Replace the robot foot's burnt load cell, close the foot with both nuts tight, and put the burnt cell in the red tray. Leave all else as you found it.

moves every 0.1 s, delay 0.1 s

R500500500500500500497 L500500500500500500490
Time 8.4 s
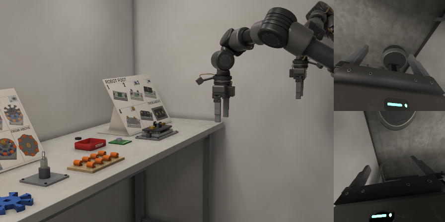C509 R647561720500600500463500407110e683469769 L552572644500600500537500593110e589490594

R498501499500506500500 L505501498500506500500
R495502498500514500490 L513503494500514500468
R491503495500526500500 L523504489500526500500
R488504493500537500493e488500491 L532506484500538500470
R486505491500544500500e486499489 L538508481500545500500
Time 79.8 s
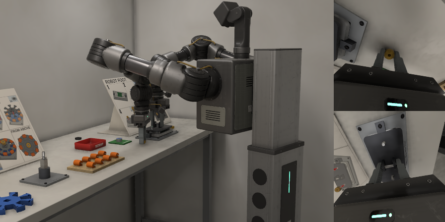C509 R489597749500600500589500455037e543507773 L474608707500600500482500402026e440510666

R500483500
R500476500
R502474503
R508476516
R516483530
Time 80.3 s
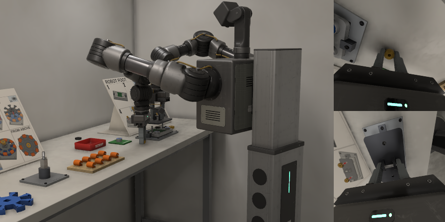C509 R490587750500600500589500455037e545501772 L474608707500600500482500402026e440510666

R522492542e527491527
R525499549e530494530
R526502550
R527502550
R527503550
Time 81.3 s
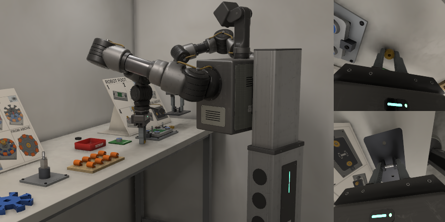C509 R515587800500600499589499455037e574499799 L474608707500600500483500402026e440510666

R507500513
hold
hold
hold
hold
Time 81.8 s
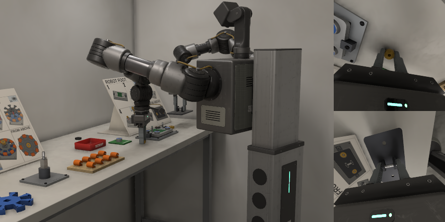C509 R518588805500600500589499455037e577499801 L474608708500600500483500402026e440510666

L500501499500500500514
hold
hold
hold
L500498500
L501493500
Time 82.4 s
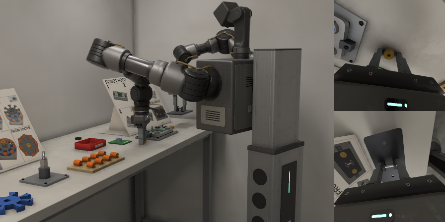C509 R518588805500600500589499455037e577499801 L474608707500600500483500402040e439510666

L501485501
L501472503
L502462506
L506460518
L509466531
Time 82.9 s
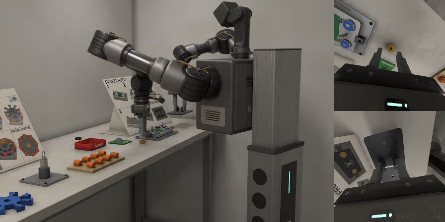C509 R518588805500600500589499455037e577499801 L475595710500600500483500402040e441502664

L512479542500501500500e522484531
L514491549e524493539
L514499550e525500542
L515500551500500500497
L515500551
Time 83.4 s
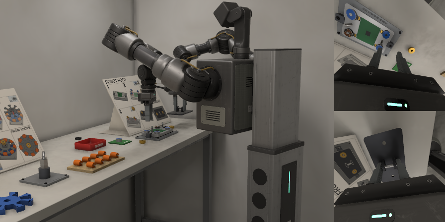C509 R518588805500600500589499455037e577499801 L481587734501600499482500402040e453496680

L515500551
L514502549
L513503546
L510506535
L506509522
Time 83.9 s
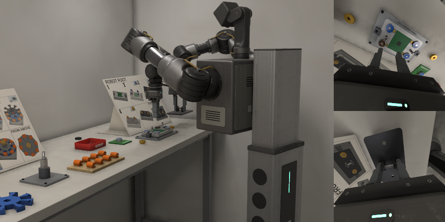C509 R518588805500600500589499455037e577499801 L488588760501600499482499402037e469500701

L502506510
L500502502
hold
hold
L500509500
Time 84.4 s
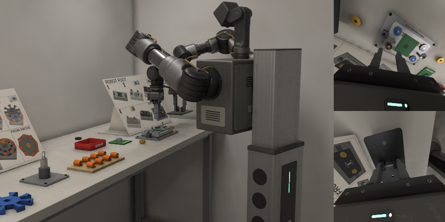C509 R518588805500600500589499455037e577499801 L489590764500600500482500402037e474502706

L500518500500501500500
L500521500
L500518500
L500516500
L500514499
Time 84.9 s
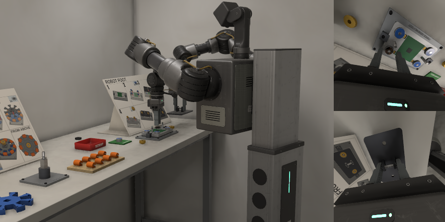C509 R518588805500600500589499455037e577499801 L489599764500600500481500402037e473508708

L500509499
L500504500
hold
hold
L500499499501500500463
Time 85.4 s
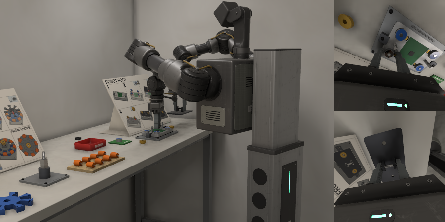C509 R518588805500600500589499455037e577499801 L489603764500600500481500402037e472511709

hold
hold
hold
hold
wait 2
L501492499e504491500
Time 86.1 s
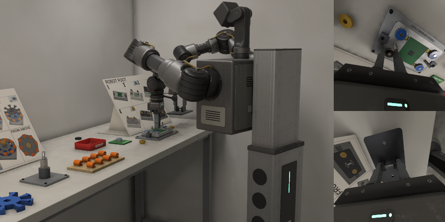C509 R518588805500600500589499455037e577499801 L489603764500600501481501402024e471511708

L501482499
L501475499
L498473498500499500500
L489475490499494500500
L479479480499488500500
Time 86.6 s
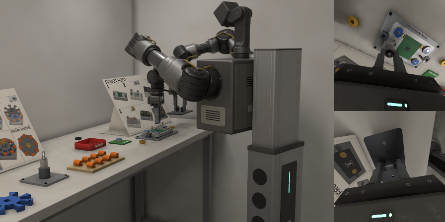C509 R518588805500600500589499455037e577499801 L489593764500600501481501402023e473504706

L470488471500484500500
L466495466500483500500
L463499463500482500500
L463500463500482500500e470499464
L464500464500482500500
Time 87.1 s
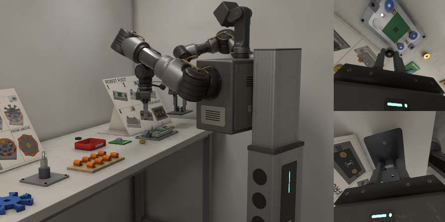C509 R518588805500600500589499455037e577499801 L474588748500600501509501400023e458500691

L464499464499483500500
L463499464499483500500e478500463
L463500463500482500500e483493462
L464500464500482500500e486493463
L464499464500482500500
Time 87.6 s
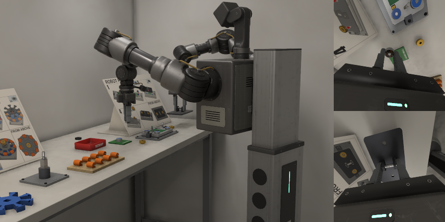C509 R518588805500600499589499455037e577499801 L454588729500600500541500409023e446499670

L464499464499483500500
L463500463499483500500
L463500464500482500500
L464501465500482500500e492504466
L466506465500483501500
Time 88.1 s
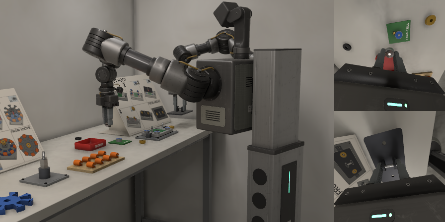C509 R518588805500600500589499455037e577499801 L434588709501600500569500427023e438501650

L469511469500484501500
L479516479499487500500
L489517490499491500500
L497511497
hold
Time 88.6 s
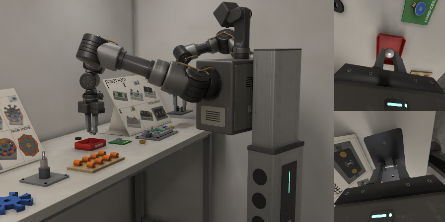C509 R518588805500600500589499455037e577499800 L421594696501600500585499447023e435507639

hold
hold
L500500500
hold
L501501497
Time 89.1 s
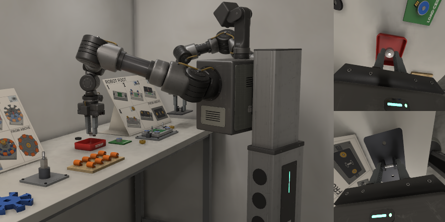C509 R518588805500600500589499455037e577499800 L421595696500600500585500448023e435507639

L503503491
L503509487
L503516487
L502521490
L501522496
